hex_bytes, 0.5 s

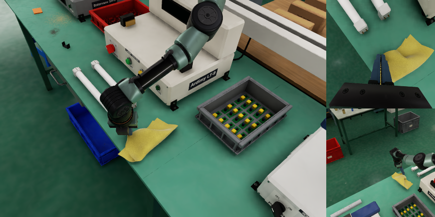R -84 671 486, 4 95 32, 100 -4 -1, 2. Camera 696, 4 75 66, 100 -5 0

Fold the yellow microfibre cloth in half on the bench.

7BB80C7CD7E67F07EEFFF
